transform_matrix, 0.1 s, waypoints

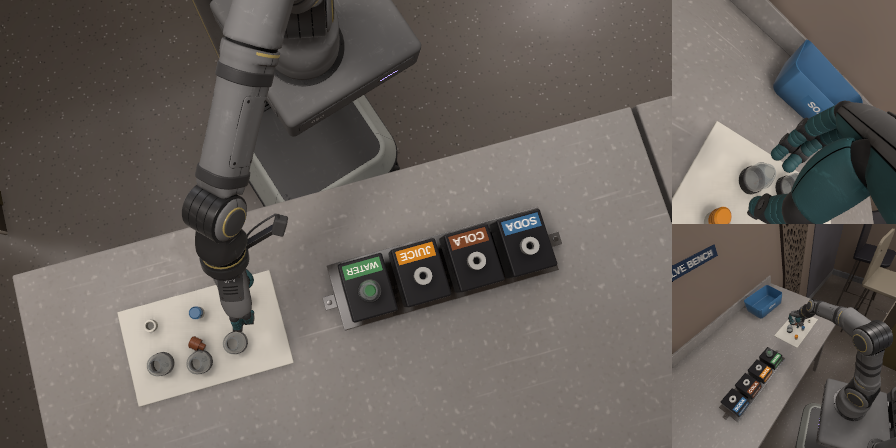R 401 -309 156, 0 0 -100, 86 -52 0, 33, tips 13 16 104, 18 62 106, 3 62 106. Base. Camera 484 -203 1094, -11 8 -99, 54 84 0
matrix: 0.518 0.855 -0.002 0.401 0.855 -0.518 0.004 -0.309 0.002 -0.004 -1.000 0.156; gripper: 0.033; thumb: 0.013 0.016 0.104; index: 0.018 0.062 0.106; middle: 0.003 0.062 0.106
base: 0.000 0.000 0.000

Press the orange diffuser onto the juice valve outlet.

matrix: 0.305 0.952 -0.002 0.389 0.952 -0.305 0.004 -0.328 0.003 -0.003 -1.000 0.107; gripper: 0.038; thumb: 0.013 0.014 0.104; index: 0.017 0.064 0.106; middle: 0.003 0.065 0.106
base: 0.001 0.000 0.000
